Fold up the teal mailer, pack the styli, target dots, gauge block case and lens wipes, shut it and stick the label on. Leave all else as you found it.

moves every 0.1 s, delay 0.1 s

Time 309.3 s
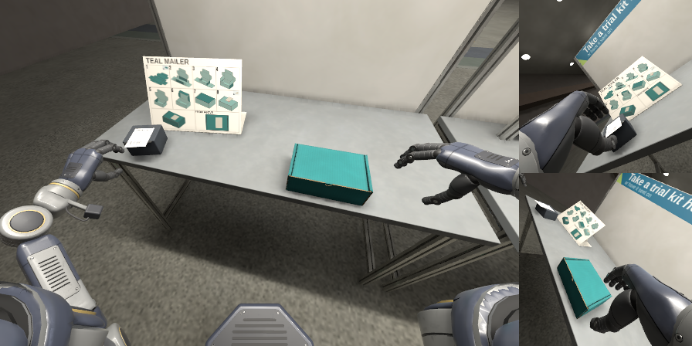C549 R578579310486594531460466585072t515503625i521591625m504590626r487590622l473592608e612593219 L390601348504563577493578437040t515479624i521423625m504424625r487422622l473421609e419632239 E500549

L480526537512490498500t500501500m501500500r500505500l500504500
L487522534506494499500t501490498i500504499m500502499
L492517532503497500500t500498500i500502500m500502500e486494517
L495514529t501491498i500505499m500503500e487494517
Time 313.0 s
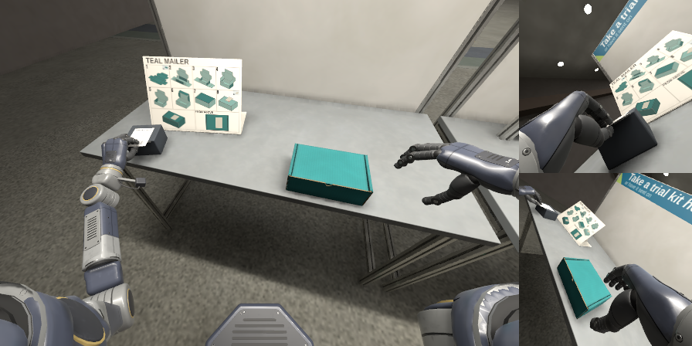C549 R578579310486594531460466585072t515503625i521591625m504590626r487590622l473592608e612593218 L380616383494547588503588453000t515462624i521448625m504447625r487449623l472450609e413627257 E500549

hold
hold
Li499507498
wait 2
L500498496
L500495491
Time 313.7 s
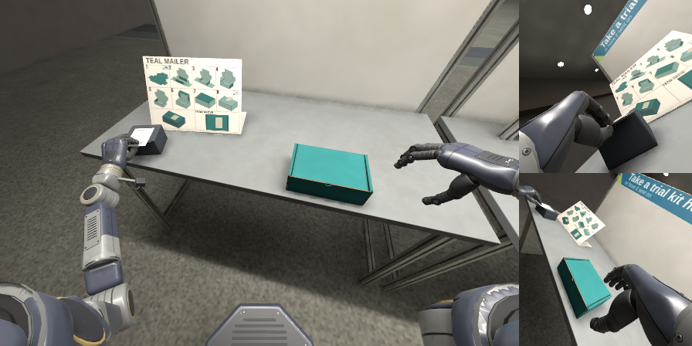C549 R578579310486594531460466585072t515503625i521591625m504590626r487590622l473592608e612593218 L380616383494547588503588453000t515461624i521448625m505448625r487450622l472451609e413627257 E500549

L501492485
L501488478i499508497r501505497e498503482
L501483474
L502480475r500501500
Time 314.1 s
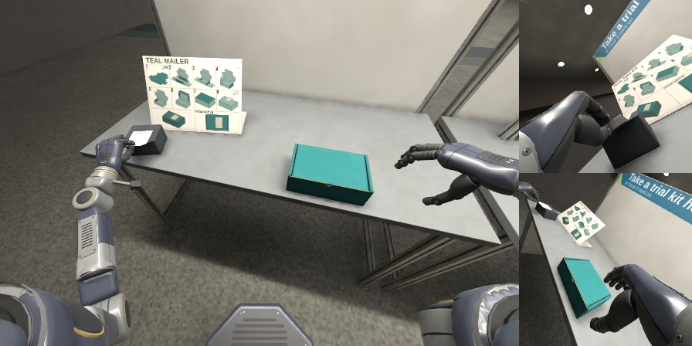C549 R578579309486594531460466585072t515503625i521591625m504590626r487590622l473592608e612593218 L380612377494547588503588453000t515459623i521448625m505448625r488453620l472451609e413628252 E500549

L503476474
L506472473500501500500
L514471475499503500500
L523474479497506500500
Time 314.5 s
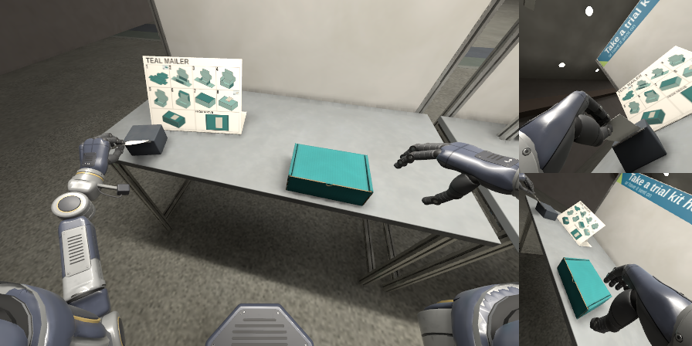C549 R578579310486594531460466585072t515503625i521591625m504590626r487590622l473592608e612593218 L383601365494547588502588453000t515459623i520448625m505448625r488453621l472451609e413629244 E500549

L531478483496508500500e497499491
L537481485495508500500
L539482486495509500500
L539482487495509500500
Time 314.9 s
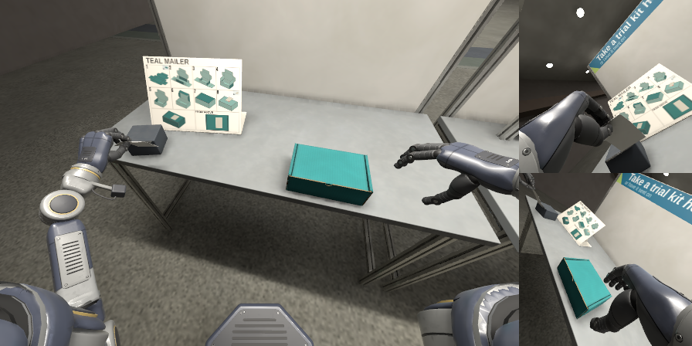C549 R578579310486594531460466585072t515503625i521591625m504590626r487590622l473592608e612593218 L397592358504553585497585447000t515459623i520448625m505448625r488453621l472451609e413629240 E500549

L539481487495509500500
L539481486495509500500
L539482486495509500500e488494504
L536483488496508500500e486492506
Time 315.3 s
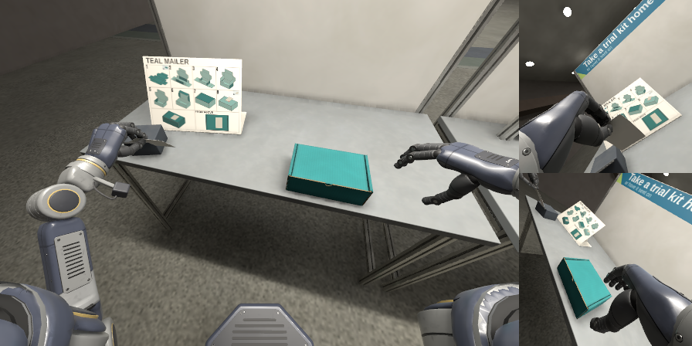C549 R578579310486594531460466585072t515503625i521591625m504590626r487590622l473592608e612593218 L415584352514559579489581442000t515459623i520448625m505448625r488453621l472451609e411629241 E500549

L522489492498505500500
hold
L500499499500501500500
hold
